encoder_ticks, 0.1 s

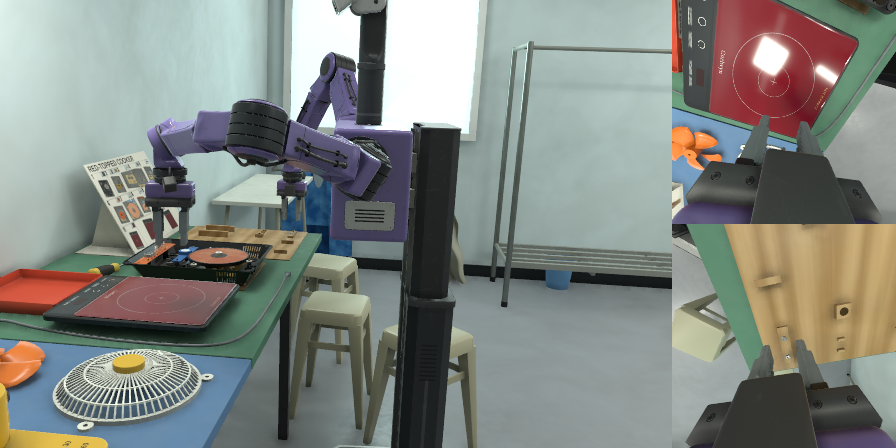R joints 168 37 -52 115 -14 -35 -115, 274 -567 71, 0 1 -100, 99 -11 0, 35. L joints 120 52 63 112 -45 -97 -2, 465 205 179, 0 1 -100, -100 -7 0, 41. Torso joints 734. Base. Camera 108 1468 510, 1 -98 -22, -100 -1 4
3962,2464,1456,3360,1894,1651,740,35,3413,2637,2762,3322,1539,941,2029,41,734,0,0,2048

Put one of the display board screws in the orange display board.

3917,2477,1463,3350,1916,1688,699,35,3413,2638,2762,3323,1539,941,2030,41,734,0,0,2048
